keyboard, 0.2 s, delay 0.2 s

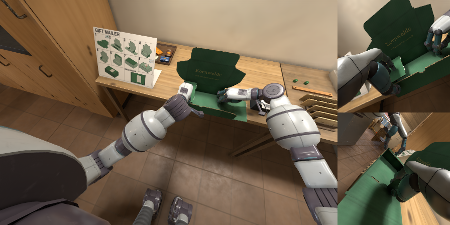R 330 634 466, -27 90 34, -90 -36 23, 0, tips 18 51 150, 35 66 155, 5 68 154. L 96 571 435, 8 94 34, -22 34 -91, 56, tips 21 -19 154, 30 -95 155, 6 -95 154. Base. Head 18 59. Camera 1437, 0 86 51, 100 0 0

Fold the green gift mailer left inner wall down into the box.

L> a8 r2 s19 k3 e4 j1 x3 thumb 0 -1 0 index -1 -1 0
